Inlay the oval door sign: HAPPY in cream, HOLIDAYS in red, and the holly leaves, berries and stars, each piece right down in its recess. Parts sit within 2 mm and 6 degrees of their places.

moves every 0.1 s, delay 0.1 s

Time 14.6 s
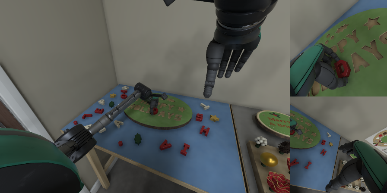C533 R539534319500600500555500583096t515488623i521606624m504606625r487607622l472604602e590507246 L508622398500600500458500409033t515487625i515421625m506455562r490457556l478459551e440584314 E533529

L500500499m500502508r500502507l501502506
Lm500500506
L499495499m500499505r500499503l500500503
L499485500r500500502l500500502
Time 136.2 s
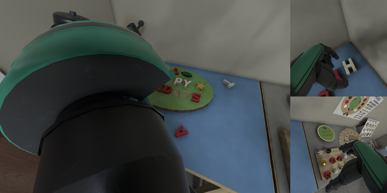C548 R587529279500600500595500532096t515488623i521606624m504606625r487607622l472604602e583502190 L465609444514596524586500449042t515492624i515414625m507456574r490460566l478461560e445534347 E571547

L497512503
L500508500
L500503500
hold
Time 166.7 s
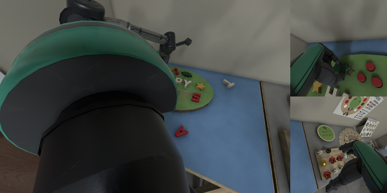C548 R587529279500600500595500532096t515488623i521606624m504606625r487607622l472604602e583502190 L518613410499600500524501403012t515472624i515435625m507455563r490457556l478458551e455526351 E571547

L500507500
L500507500
L500507500
hold
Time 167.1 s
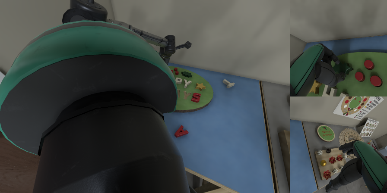C548 R587529279500600500595500532096t515488623i521606624m504606625r487607622l472604602e583502190 L518616410498600500523501403012t515472624i515435625m507455563r490457556l478458551e456528352 E571547

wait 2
L500501500
hold
Lt500492498i501507498
Lt501500500i500501500
Lt500501500i500499500
Lt500502500i500499500
Lt500502500i500498500
Lt500502500i500498500
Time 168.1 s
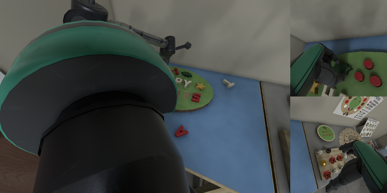C548 R587529279500600500595500532096t515488623i521606624m504606625r487607622l472604602e583502190 L518617410498600500523501403015t515474624i515432625m507455563r490457556l478458551e456528352 E571547

Lt500502500i500498500
Lt500503500i500498500
L499495499
L499485499
L494477500500499500500m500501502r500501502l500501501
L485475499500497500500m500501506r500503503l501502503
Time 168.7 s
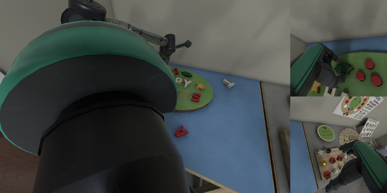C548 R587529279500600500595500532096t515488623i521606624m504606625r487607622l472604602e583502190 L517613409498600500523501403019t515476623i515430625m507455563r490457556l478458551e455527351 E571547

L469481496500494499500t500501501i500499501m500502507r500502506l501502505
L449488494500490499500m500501507r500501504l500501503
L435494493500487500500m500500506l500499504e473472479
L431496493499485500500i500499500m500500502r500500502l501500504
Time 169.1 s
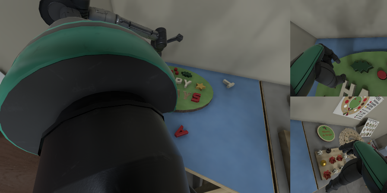C548 R587529279500600500595500532096t515488623i521606624m504606625r487607622l472604602e583502190 L499607408499600501535501406019t514477624i515429626m507457572r490459561l478460555e445515345 E571547

L431497493499485500500m500500502l501501504
L431497493500486500500m500499502r500500502
L432498492500486500500r500500502
L432501492500485500500r500500502
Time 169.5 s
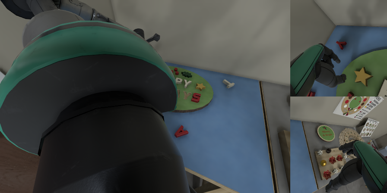C548 R587529279500600500595500532096t515488623i521606624m504606625r487607622l472604602e583502190 L475606405499600500551501414020t514478624i515428626m507457574r490460564l479461559e438508337 E571547

L432503493499485500500r500500502
L431504493499486500500
L433504493500486500500e488495484
L436504493500486500500
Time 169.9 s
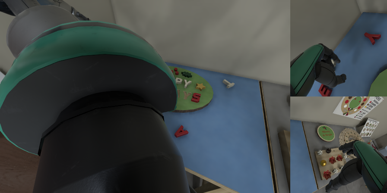C548 R587529279500600500595500532096t515488623i521606624m504606625r487607622l472604602e583502190 L447607402500600499567500426020t514478624i515428626m507456574r490460566l479461559e433502329 E571547

L447506494500489500500
L461510496500492501500
L478514498500495501500
L492515499
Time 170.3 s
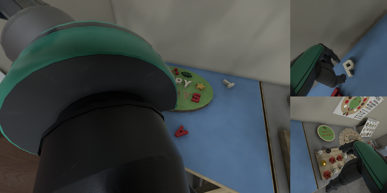C548 R587529279500600500595500532096t515488623i521606624m504606625r487607622l472604602e583502190 L427610400500600500577500437020t514478624i515428626m507456574r490460566l479461559e430502326 E571547

L499511500
L501506500
hold
hold
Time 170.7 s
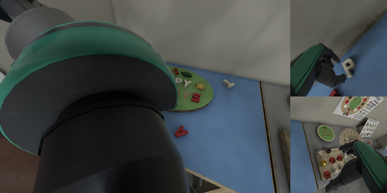C548 R587529279500600500595500532096t515488623i521606624m504606625r487607622l472604602e583502190 L426614400499600500578500437020t514478624i515428626m507456574r490460566l479461559e430504327 E571547

hold
L501501502t501503500i500498500
L502503503t501508500i500493500
L503505504t500514500i500487500
L502506503t500512500i500488500
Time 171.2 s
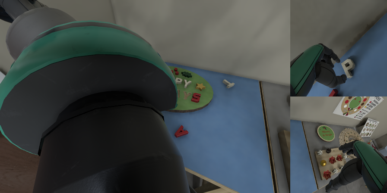C548 R587529279500600500595500532096t515488623i521606624m504606625r487607622l472604602e583502190 L427615400499600500578500437025t515480624i515425626m507456575r490460566l479461559e431505328 E571547

L502508502500501500500t500508500
L501510501
L500509500
L500507500
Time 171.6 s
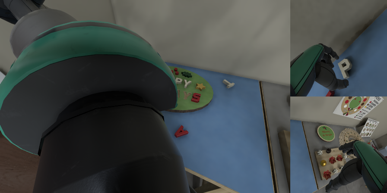C548 R587529279500600500595500532096t515488623i521606624m504606625r487607622l472604602e583502190 L427618401499600500577500437042t515492625i515414626m507456575r490460566l479461559e431507330 E571547

L500504500
hold
hold
hold
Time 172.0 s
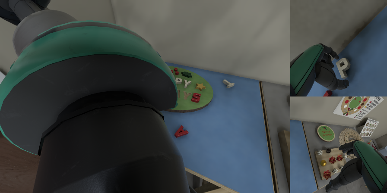C548 R587529279500600500595500532096t515488623i521606624m504606625r487607622l472604602e583502190 L427620401499600500577500437043t515493625i515414626m507456575r490460566l479461559e432508331 E571547

Lt500495500i500504500
hold
Li500504500
Lt500496500i500505500
hold
Lt500497500i500505500
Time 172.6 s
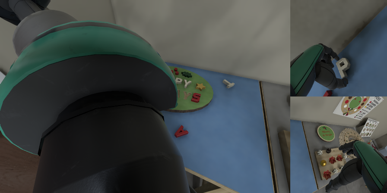C548 R587529279500600500595500532096t515488623i521606624m504606625r487607622l472604602e583502190 L427620401499600500577500437035t515488625i515419626m507456575r490460566l479461559e432508331 E571547

Lt500497500i500505500
Lt500497500i500506500
L500494500t500498500i500503500
L499483500t501491499i501509499m500500498r500500498l500499498
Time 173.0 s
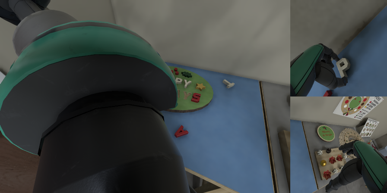C548 R587529279500600500595500532096t515488623i521606624m504606625r487607622l472604602e583502190 L427620401499600500577500437031t515486625i515424626m507456575r490460566l479461559e432508331 E571547

L504474499500502500500t501484497i502515497m500500497r500500497l501500497
L513470497500505500500t501482497i502517496m500500497l501500497
L529475494500512500500t501481497i502519496m500500497r500500497l501499497
L546483492500520500500m500500497r500500497l501499497
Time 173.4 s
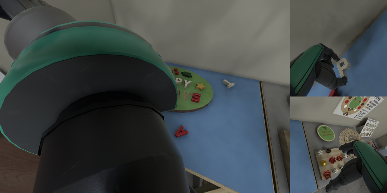C548 R587529279500600500595500532096t515488623i521606624m504606625r487607622l472604602e583502190 L433609400499600500572501431029t515484624i515425625m507456571r490460562l479461556e431501326 E571547

L558490490500525500500m500500497e499494493
L563494490500526500500m500500497r500499497l500500498
L563495490500526500500
L563496489500526499500m500500497r500499497l500500498
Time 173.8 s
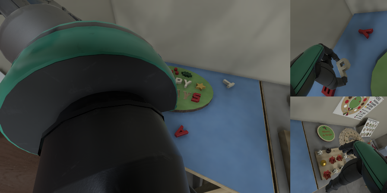C548 R587529279500600500595500532096t515488623i521606624m504606625r487607622l472604602e583502190 L454606397499600500548501412029t515484624i515425625m507456568r490459559l479460554e430499324 E571547

L562497489500527499500
L562498489500527499500m500500497r500499498l500499498
L563500490500526499500
L563502490500526499500
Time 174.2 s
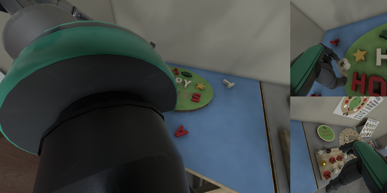C548 R587529279500600500595500532096t515488623i521606624m504606625r487607622l472604602e583502190 L479605393499600500513500401029t515484624i515425625m507456564r490458557l479459551e433500327 E571547

L563503490500527500500m500499498r499499499l500499500
L562504489500527500500
L561503489500526499500
L558503490500524499500
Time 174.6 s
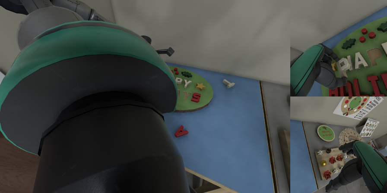C548 R587529279500600500595500532096t515488623i521606624m504606625r487607622l472604602e583502190 L504607389499600500476500403029t515484624i515425625m507455562r490457556l478458551e438504335 E571547

L549504492500520499500
L535506495500515500500
L520509497500509500500
L508511499
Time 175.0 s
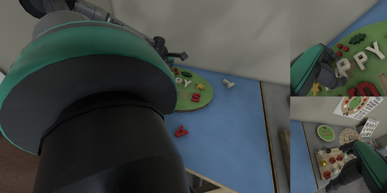C548 R587529279500600500595500532096t515488623i521606624m504606625r487607622l472604602e583502190 L522609386499600500452499413029t515484624i515425625m507455562r489457556l478458551e444510342 E571547

L502510499
L499505500500500499500
hold
hold
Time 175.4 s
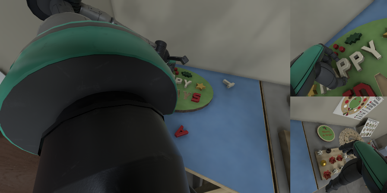C548 R587529279500600500595500532096t515488623i521606624m504606625r487607622l472604602e583502190 L523612385499600500450500413029t515484624i515425625m507455562r489457556l478458551e446513344 E571547

hold
L500502500500498499500
L499505501499497499500
L499507501
L499507500
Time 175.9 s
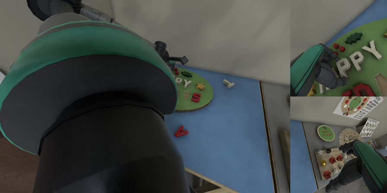C548 R587529279500600500595500532096t515488623i521606624m504606625r487607622l472604602e583502190 L523613386501600500452500412029t515484624i515425625m507455562r489457556l478458551e446513344 E571547

L500507499500499500500
L500507500
Lt503481497
hold
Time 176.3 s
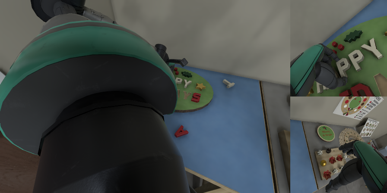C548 R587529279500600500595500532096t515488623i521606624m504606625r487607622l472604602e583502190 L523616386501600499453499412029t515484624i515425625m507455562r489457556l478458551e446515345 E571547

L500500500
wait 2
Lt501490499i501509499
Lt500501500i500501500
Li500499500
Lt500501500i500498500
Lt500501500i500498500
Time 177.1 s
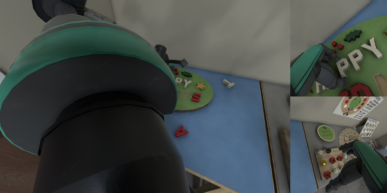C548 R587529279500600500595500532096t515488623i521606624m504606625r487607622l472604602e583502190 L523617386501600499453500412032t516487624i515424626m507455562r489457556l478458551e447515346 E571547

Lt500502500i500497500
L500499500t500505500i500494500m500501504r500500503l501502502
Lt500503500i500495500m500502507r500501504l501502503
Lt499501500m500501509r500502507l501502506
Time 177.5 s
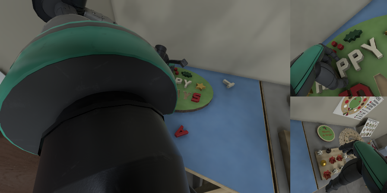C548 R587529279500600500595500532096t515488623i521606624m504606625r487607622l472604602e583502190 L523617386501600499453499412038t516490625i515419626m507456564r490458557l478459552e447515346 E571547

hold
L500494500m499500505r500499503l500501503
L499484500t500499500r500500502l500500502
L495478503500498500500r500500502
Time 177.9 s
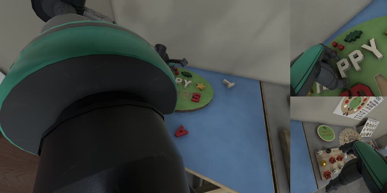C548 R587529279500600500595500532096t515488623i521606624m504606625r487607622l472604602e583502190 L523615386501600499453500412038t515490625i515417626m506457573r490459563l478461557e446515345 E571547

L487478508500494500500r500501503l501500502
L474483519500485500500r500501501
L459489532500476500500r500501501
L448494541500470500500
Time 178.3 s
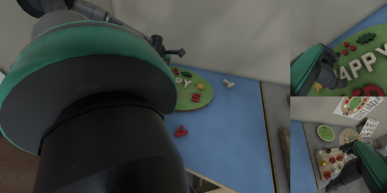C548 R587529279500600500595500532096t515488623i521606624m504606625r487607622l472604602e583502190 L516607391501600500466500406037t515489625i515417626m506457574r490460566l479461560e443509342 E571547

L444496543500468501500e494498495
L444497543500468501500
L445498543500468501500
L445501543500468501500
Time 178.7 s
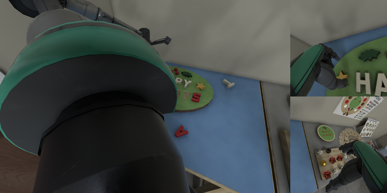C548 R587529279500600500595500532096t515488623i521606624m504606625r487607622l472604602e583502190 L494606408501600500509500400037t515489625i515417626m506457574r490460566l479461560e441508339 E571547

L445503543500468501500
L446504542500469501500
L448505541500470501500
L456507534501474501500
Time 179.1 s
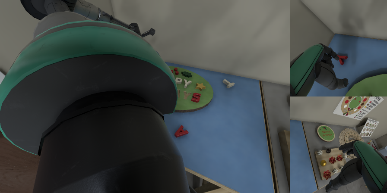C548 R587529279500600500595500532096t515488623i521606624m504606625r487607622l472604602e583502190 L471607425500600499551499414037t515489625i515417626m506457574r490460566l479461560e444512343 E571547

L469512524501482501500
L483515514501490501500
L493516506500495501500
L499512501
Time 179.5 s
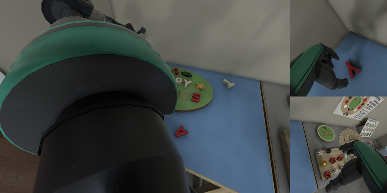C548 R587529279500600500595500532096t515488623i521606624m504606625r487607622l472604602e583502190 L460611434500600500569500428037t515489625i515417625m506457574r490460566l479461560e448519347 E571547

hold
L500501500
hold
hold
L503505502500501500500t500503500i500497500
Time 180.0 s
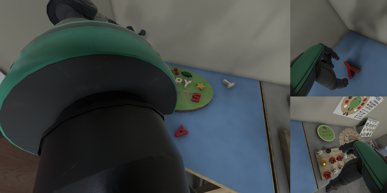C548 R587529279500600500595500532096t515488623i521606624m504606625r487607622l472604602e583502190 L460614435499600500570501428037t515489625i515417625m506457574r490460566l479461560e450521349 E571547

L506511504t500504500i500496500
L505514504500501500500
L502512502
L500509500
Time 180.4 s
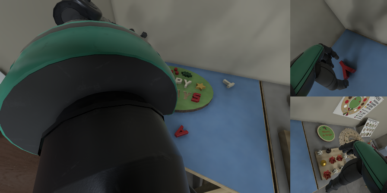C548 R587529279500600500595500532096t515488623i521606624m504606625r487607622l472604602e583502190 L461618436499600500569500428043t515493625i515414626m506457574r490460566l479461560e452524350 E571547

L500507499
hold
hold
hold
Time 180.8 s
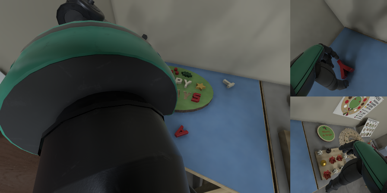C548 R587529279500600500595500532096t515488623i521606624m504606625r487607622l472604602e583502190 L462621436499600500569501428043t515493625i515413626m506457574r490460566l479461560e453526350 E571547

Lt500497500i500502500
Lt500495500i500504500
Li500504500
Lt500496500i500505500
Lt500497500i500505500
Lt500497500i500505500
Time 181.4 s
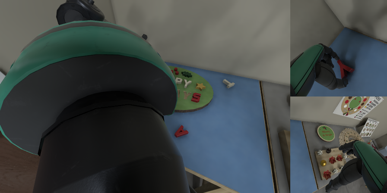C548 R587529279500600500595500532096t515488623i521606624m504606625r487607622l472604602e583502190 L462620436499600500569501428036t515488625i515418626m506457574r490460566l479461560e453526351 E571547

Lt500497500i500505500
Lt500496500i500505500
Lt500498500i500503500
L500500500t501493499i501507499m500500499r500500498l500499498
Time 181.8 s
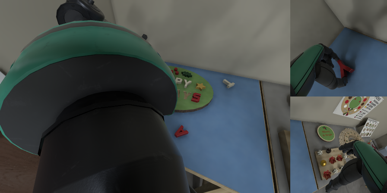C548 R587529279500600500595500532096t515488623i521606624m504606625r487607622l472604602e583502190 L462620436499600500569501428032t515486625i515422626m506457574r490460566l479461560e453526351 E571547

Lt501488498i501512498m501500497r500500497l500500497
Lt501487498i501512498l501500497
L500498500t501486498i501514498m500500497r500500497l501500497
L500489500m500500497r500500497
